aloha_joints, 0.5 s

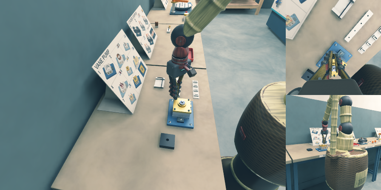R joints 12 8 36 100 0 36 41, 517 -102 93, 0 0 -100, -80 -60 0, 7. Torso joints 280. Camera 585 487 613, 11 -73 -67, -99 -11 -4
[0.210, 0.144, 0.627, 1.748, 0.003, 0.620, 0.716, 0.05, 0.280]

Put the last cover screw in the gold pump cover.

[0.209, 0.159, 0.637, 1.744, 0.003, 0.598, 0.716, 0.00, 0.280]
